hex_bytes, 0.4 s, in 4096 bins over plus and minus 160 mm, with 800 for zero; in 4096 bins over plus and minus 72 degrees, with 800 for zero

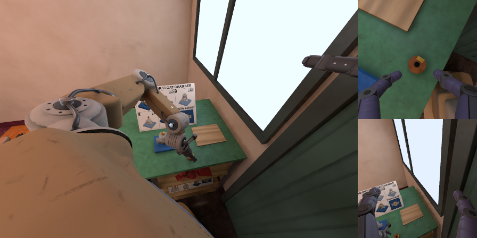R 271 75 168, 15 27 95, 97 16 -20, 126, tips 0 -74 146, 0 74 147. L 53 604 332, 28 93 25, 65 1 -76, 56, tips 0 37 146, 0 -36 146. Base. Head 49 45. Camera 669, 0 70 71, 100 0 0

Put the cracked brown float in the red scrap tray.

8007FC8028008008000008008008008008008007FD80581E7FD8018058E3800800800800800800800800800800800
